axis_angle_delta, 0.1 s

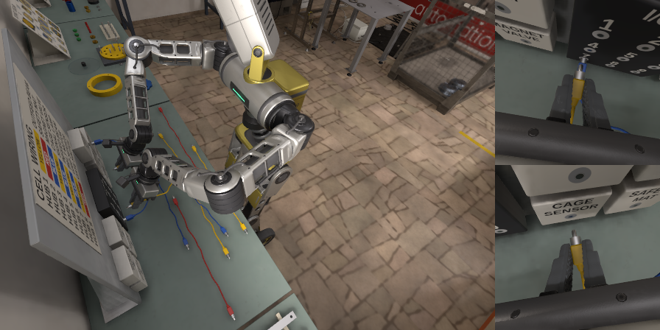R 545 -154 920, 53 -23 -81, -3 -97 25, 13. L 543 55 959, 53 1 -84, 3 -100 0, 13. Base. Camera 486 563 1743, -37 -47 -80, -84 53 8

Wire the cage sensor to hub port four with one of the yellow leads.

right position: 0.9 -0.4 -2.7; rotation: -0.24 0.03 0.97 1.5; gripper: 0.0
left position: 1.0 -0.9 -2.6; rotation: -0.05 -0.06 -1.00 1.6; gripper: 0.0
base: 0.0 0.0 0.0
